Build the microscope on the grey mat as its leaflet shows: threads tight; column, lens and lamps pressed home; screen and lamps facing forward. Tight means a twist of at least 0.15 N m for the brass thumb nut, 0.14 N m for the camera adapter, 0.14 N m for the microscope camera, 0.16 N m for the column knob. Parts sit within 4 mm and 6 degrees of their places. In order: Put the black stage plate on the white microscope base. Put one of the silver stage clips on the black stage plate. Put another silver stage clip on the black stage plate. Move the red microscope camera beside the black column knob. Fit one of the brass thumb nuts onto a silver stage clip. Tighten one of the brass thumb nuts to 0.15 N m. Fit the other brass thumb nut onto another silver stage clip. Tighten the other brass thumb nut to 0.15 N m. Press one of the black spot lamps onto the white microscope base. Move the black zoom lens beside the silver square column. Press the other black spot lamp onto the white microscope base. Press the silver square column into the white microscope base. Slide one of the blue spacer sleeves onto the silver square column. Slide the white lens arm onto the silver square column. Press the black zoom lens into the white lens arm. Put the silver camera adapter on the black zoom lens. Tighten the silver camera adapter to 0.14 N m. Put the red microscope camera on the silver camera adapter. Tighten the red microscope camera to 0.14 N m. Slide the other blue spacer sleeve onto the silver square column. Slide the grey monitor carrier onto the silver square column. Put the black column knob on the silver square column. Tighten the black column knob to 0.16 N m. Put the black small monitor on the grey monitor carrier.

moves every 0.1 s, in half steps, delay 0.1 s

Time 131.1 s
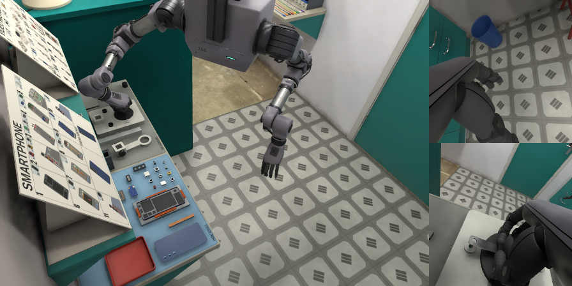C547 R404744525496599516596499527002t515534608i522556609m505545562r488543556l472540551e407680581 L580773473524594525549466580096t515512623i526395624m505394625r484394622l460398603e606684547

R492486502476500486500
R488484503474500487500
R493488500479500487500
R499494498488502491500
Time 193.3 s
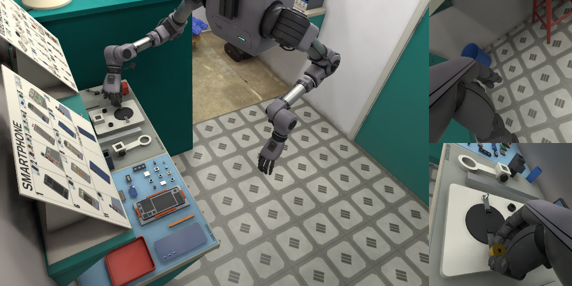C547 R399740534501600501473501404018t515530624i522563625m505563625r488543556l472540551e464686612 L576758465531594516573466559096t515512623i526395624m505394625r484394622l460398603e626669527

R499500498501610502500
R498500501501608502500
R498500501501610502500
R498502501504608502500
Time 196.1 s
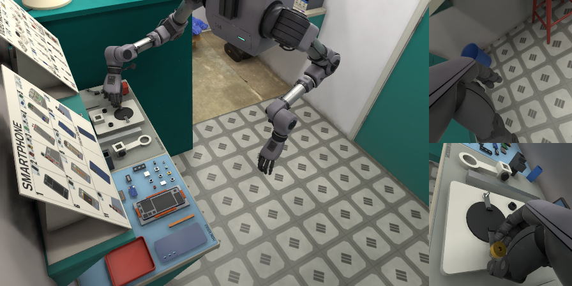C547 R398740535499600501511501401031t514524624i523570626m505569625r489540566l473538559e453683607 L576758466531594516573466559096t515512623i526395624m505394625r484394622l460398603e626669527

R498496497499390498500t501502500i500497500m500498500
R498498497499392498500t501505500i499494500m500495500
R499498498501398497500t500505500m500495500
R501496497501436497500t500505500i499494500m500495500
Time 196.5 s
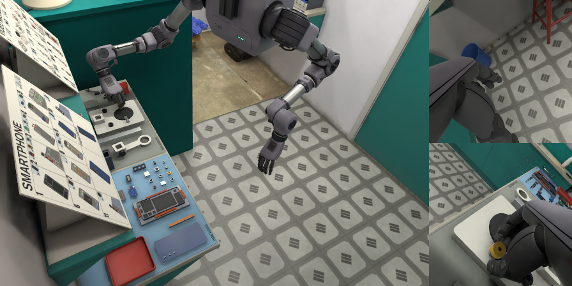C547 R398740534500600499579500439025t515527624i522567626m505567626r489540566l473538559e445687584 L576758465531594515573466559096t515512623i526395624m505394625r484394622l460398603e626669527

Rt500504500i500499500m500499500
Rt500501500i500498500m500499500
Rt500504499i500496499m500498499r500500499
R500500500500506500500t501508498i499493498m500495498r500500497l500500497
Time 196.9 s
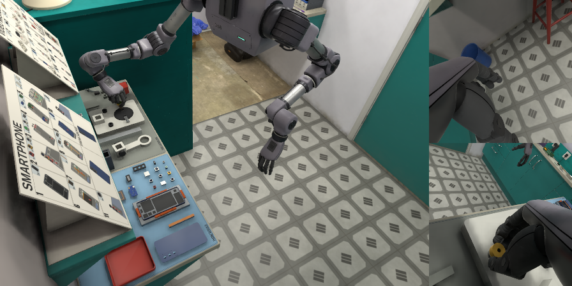C547 R398740534501600500589499455021t515529625i522565626m505564626r489540566l473538559e444687580 L576758465531594515573466559096t515512623i526395624m505394625r484394622l460398603e626669527

R500500500501544502500
R499500503501584502500t501509497i499493498m500495498r500500497
R501500502500604500500t501509497r500500497l500500498
R501500502500606500500t501510497i499492498m500494498l500500498
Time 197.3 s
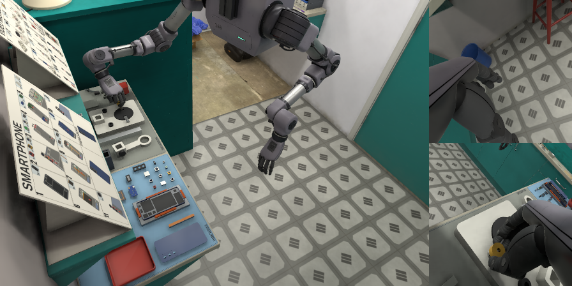C547 R398740534500600501563501423018t514531624i522564626m505563625r489540562l473538556e448685597 L576758465531594516573466559096t515512623i526395624m505394625r484394622l460398603e626669527

R501500502498608501500t502511497r500500497l500500498
R501500502497606502500t502512497i499491497r500501497l500501498
R500500500498606501500l500501498
R502500499498606501500m500494498r500501498l500501498
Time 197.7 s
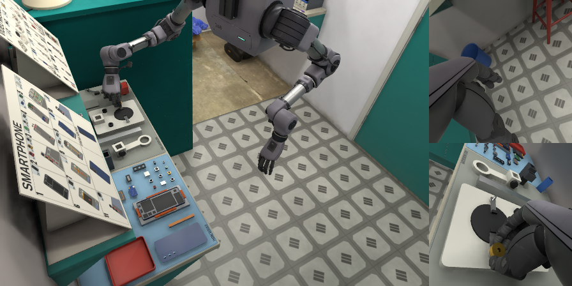C547 R398740534501600501488501401017t515531624i522564626m505563625r488541559l473538554e461684612 L576758465531594516573466559096t515512623i526395624m505394625r484394622l460398603e626669527

R502500499499608503500r500501498l500501498
R500500500499608503500
R500500500501608502500
R500500500503608501500i499492498r500501499l500501499
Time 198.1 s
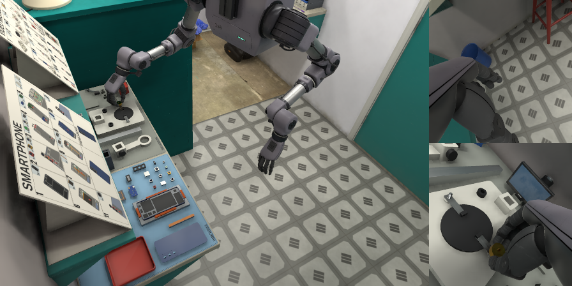C547 R398740534501600499420500440017t515531624i522563625m505562625r488542557l472539551e480696600 L576758465531594515573466559096t515512623i526395624m505394625r484394622l460398603e626669527

R499500498503606501500
R499500498503608501500
R499500498503608501500
R499500498503608501500
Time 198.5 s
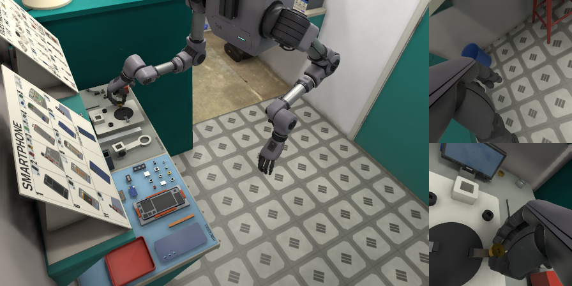C547 R398740534501600499401501515018t515530624i522563626m505562625r488543556l472540551e488703575 L576758465531594515573466559096t515512623i526395624m505394625r484394622l460398603e626669527

R499500498503608501500
R499500498504608500500t501510498i500494499m500496499
R499500498503608498500t501503499i500498499m500499499
R499500498502594499500t501500500i500501500m500501500
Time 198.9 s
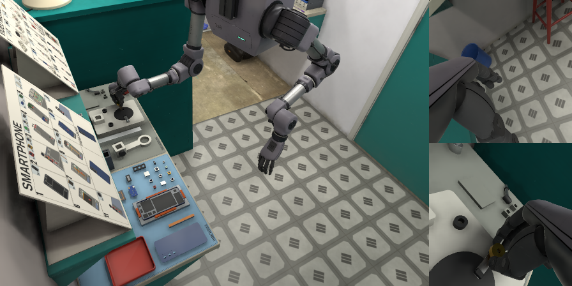C547 R398740534500600499442501582018t514530624i522563626m505562625r488543556l472540551e478701557 L576758465531594515573466559096t515512623i526395624m505394625r484394622l460398603e626669527

R500500500502518499500t501499500
R502500499502440499500t501499500i500501500
R504502500500402500500t500499500i500501500m500500499
R503500501500394500500t500497500i500503500m500503500
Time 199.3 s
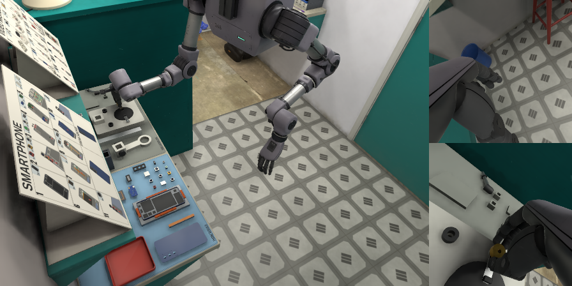C547 R398740534501600500439501580021t515528624i522565626m505564625r488543556l472540551e483702561 L576758465531594516573466559096t515512623i526395624m505394625r484394622l460398603e626669527

R500500500500392500500t500495500i501506500m500506500r500499503l500499502
R500500500498394501500t500496500r500498506l501498505
R501500502498394501500i500503500r500498508l501497506
R501498502498392501500l500498506
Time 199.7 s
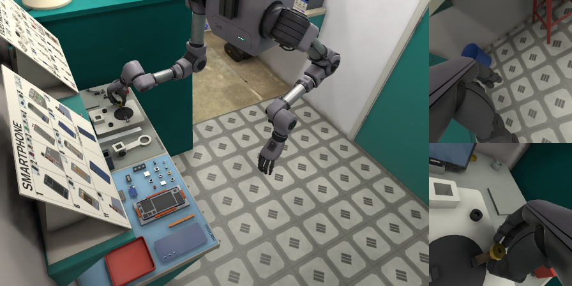C547 R398740534501600501401501511031t515524624i523571626m505569625r488541560l473539554e488702581 L576758465531594516573466559096t515512623i526395624m505394625r484394622l460398603e626669526

R501498502496394500500r500499504
R499500503497396499500l500500503
R499500503497394499500r500500502
R500498500497394499500
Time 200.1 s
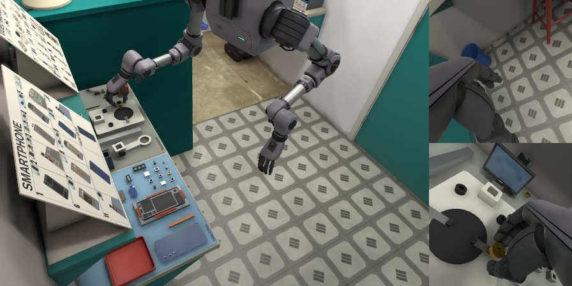C547 R398740534500600501423501436032t515524624i523570626m505570625r489540565l473537559e475693606 L576758465531594516573466559096t515512623i526395624m505394625r484394622l460398603e626669526

R498498501498394497500
R498498501498392497500
R497498502498396497500
R498498501498396497500
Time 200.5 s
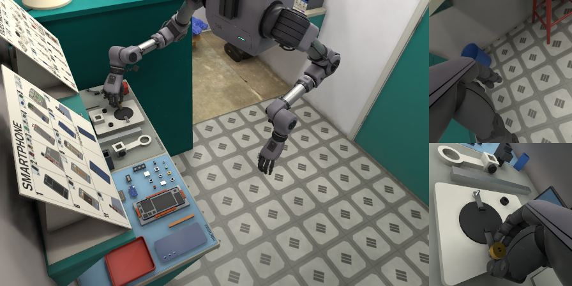C547 R398740534499600501492501400032t515524624i523570626m505570625r489540566l473537560e457683610 L576758466531594516573466559096t515512623i526395624m505394625r484394622l460398603e626669527

R499498498498392497500
R499498498499392498500t500502500i500497499m500499500
R499498498499392498500t500505500i499493499m500495500
R499498498501398497500t500505500
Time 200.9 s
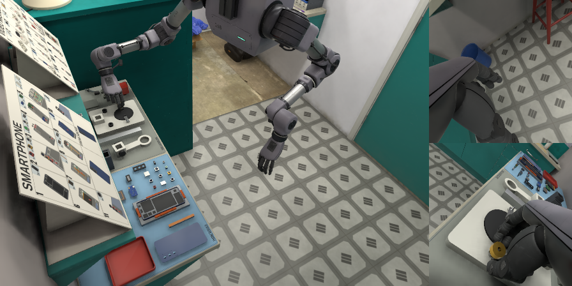C547 R398740534499600499566500425030t515524624i522569625m505569625r489540566l473537560e446686591 L576758465531594515573466559096t515512623i526395624m505394625r484394622l460398603e626669527

R501496497502436496500t500505500m500495500
Rt500504500i500502500m500495500
R500498504502496499500t500499500m500495500
Ri500502500m500498500
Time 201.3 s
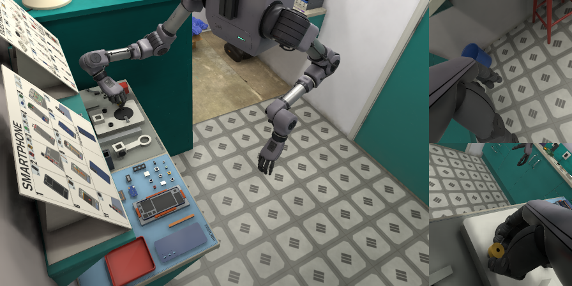C547 R398740534500600499589500455021t515529625i522566625m505564625r489540566l473537560e444687580 L576758465531594515573466559096t515512623i526395624m505394625r484394622l460398603e626669527

R500500500t501504499i500497500m500498499r500500499
R500500500502508499500t501508498i500495499m500497498r500500497l500500498
R499502503503544501500t501507499m500498499
R499502503501584502500r500500497l500500497
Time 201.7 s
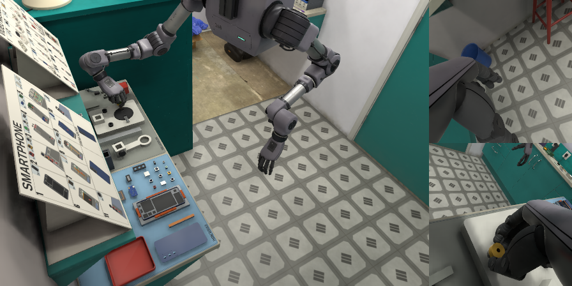C547 R398740534500600500586500449019t515530624i522565625m505563625r489540564l473537559e445687585 L576758465531594515573466559096t515512623i526395624m505394625r484394622l460398603e626669527

R502500503500602500500t500506499i500497500m500497499r500500497
R503500501499606498500t501507498i500496499m500496498l500500498
R503502501498610501500t501507498i500495499m500494498r500500497l500500498
R503502501498606501500t501509498i500494499r500501497l500500498
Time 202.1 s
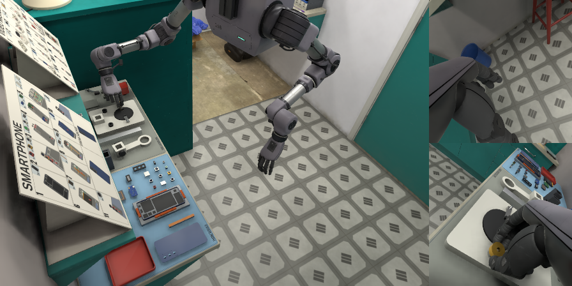C547 R398740534501600501528501404018t515531624i522565625m505563625r489540561l473537556e453683607 L576758465531594516573466559096t515512623i526395624m505394625r484394622l460398603e626669527

R503500501498608501500t501510497m500494498l500500498
R503500498498608501500t502511497r500501497l500501498
R503502498499608503500i500494498r500501498l500501498
R501500497499608503500r500501498l500501498
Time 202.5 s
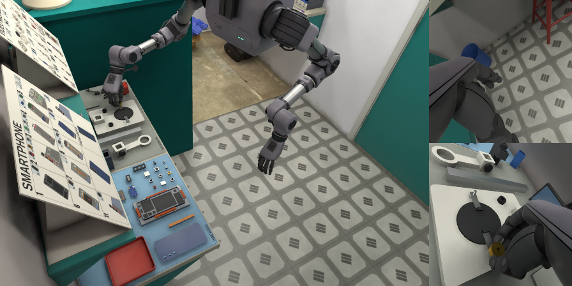C547 R398740534501600500451501413018t515531624i522564625m505563625r488541557l473538553e470689609 L576758466531594516573466559096t515512623i526395624m505394625r484394622l460398603e626669527

R501500497499610503500
R501500497501610502500
R501500497503608501500r500501499l500501499
R498500497503608501500
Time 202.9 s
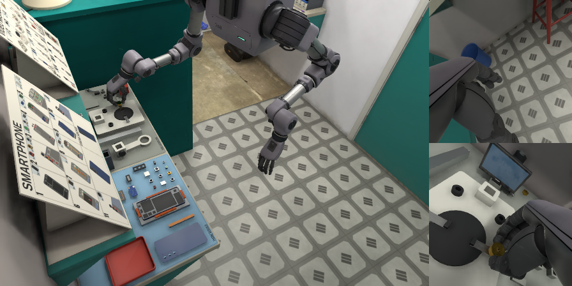C547 R399740534501600499403501475018t515531624i522564625m505562625r488542556l473539552e487701588 L576758465531594515573466559096t515512623i526395624m505394625r484394622l460398603e626669527

R498500497503608501500
R499500498503610501500
R499500498503606501500
R499500498503604501500t501509498i500496499m500497499l500501500
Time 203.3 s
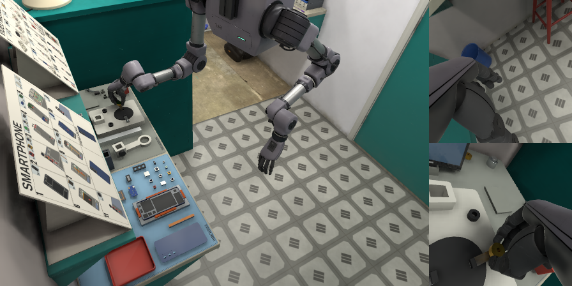C547 R398740534501600499415501553018t515531624i522564625m505562625r488543555l472539551e485703565 L576758465531594515573466559096t515512623i526395624m505394625r484394622l460398603e626669527

R496500498503608501500t500503500i500499500m500499500
R497500499502594499500t500499500i500501500m500501500l500499500
R499500498502520499500l500499500
R500500500502438499500t501499500i500501500m500501500
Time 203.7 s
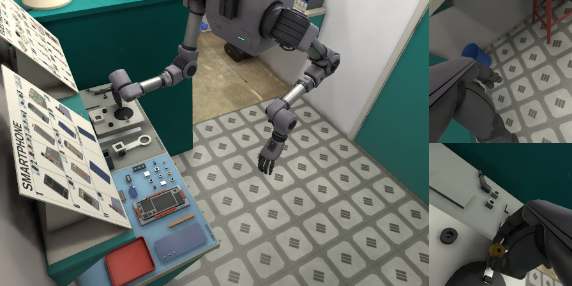C547 R398740533500600499467501594020t514529625i522565625m505564625r488543555l472539551e476700555 L576758465531594515573466559096t515512623i526395624m505394625r484394622l460398603e626669527

R505502501502400499500i500502500
R503500501500394500500t500497500i500504500m500502500
R500500500498394501500t500496500i500505500m500504500
R500500500498392501500i500503500
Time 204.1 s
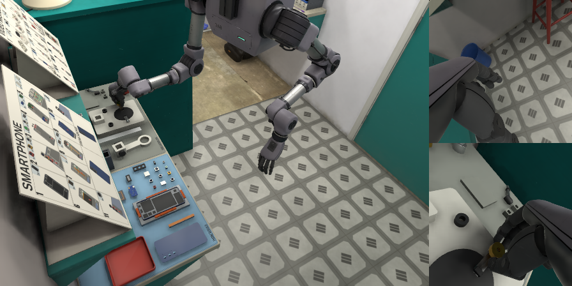C547 R398740533501600500413501549024t515527625i522567625m505565625r488543555l472539551e488703570 L576758465531594516573466559096t515512623i526395624m505394625r484394622l460398603e626669527

R501500502498394501500m500503500r500498504l500499503
R501498502498392501500m500502500r500499505l500499505
R499498503498394501500r500499505l500500506
R501500502497392499500r500499506l500499505
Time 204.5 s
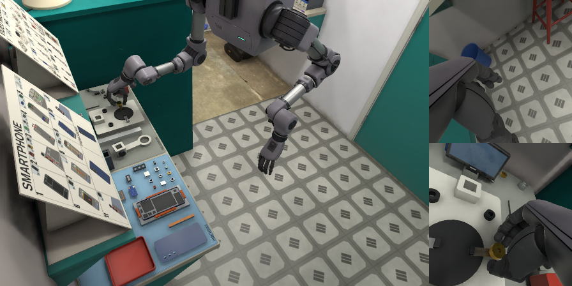C547 R399740534500600501404500471030t515525625i523570625m505569625r488542559l473538555e484699594 L576758465531594516573466559096t515512623i526395624m505394625r484394622l460398603e626669526

R501500502496392498500r500499505
R498498501496394498500r500499504l500499502
R498498501497394499500r500499502
R498498501499396498500
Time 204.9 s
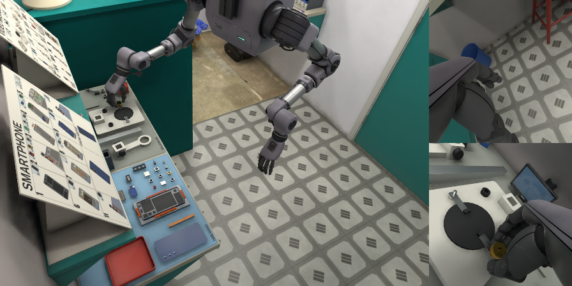C547 R398740534500600501455501411030t515524625i523570625m505570625r489541565l473537559e465686612 L576758466531594516573466559096t515512623i526395624m505394625r484394622l460398603e626669527

R498498501498394497500r500500501
R497496499498392497500
R497496499498394497500
R499498498499392498500t500503500m500498500
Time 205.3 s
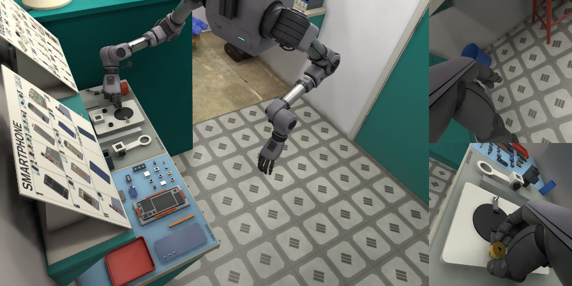C547 R398740534499600500532501405031t515524625i523570625m505570625r489540566l473537559e450684602 L576758466531594515573466559096t515512623i526395624m505394625r484394622l460398603e626669527

R499498498501392497500t500506500i500496501m500495500
R499498498502402496500
R501498497501438497500t500505500i500496500m500495500
R502498499501476497500t500505500i499494500m500495500
